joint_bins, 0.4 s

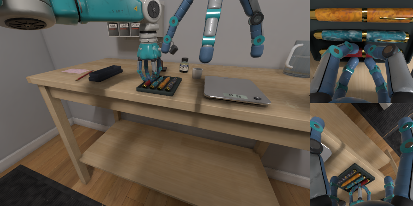R joints 87 14 -51 84 81 -111 -6, 418 29 154, 0 0 -100, 0 100 0, 126, tips 0 -73 123, 72 0 123, 0 72 123, -72 0 123. L joints 76 33 -59 55 -105 89 -101, 614 214 25, 6 -1 -100, -71 -70 -3, 17, tips 0 15 123, 15 0 124, 0 -15 124, -16 0 123. Torso joints 412. Head 20 28. Camera 163 31 176, 83 30 -47, 34 -94 0

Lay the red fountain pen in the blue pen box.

128 128 128 128 128 128 128 255 128 128 128 128 128 128 128 128 128 128 128 128 130 129 128 128 129 130 128 4 128 127 128 127 128 127 128 130 127 130 128 127 128 128 128
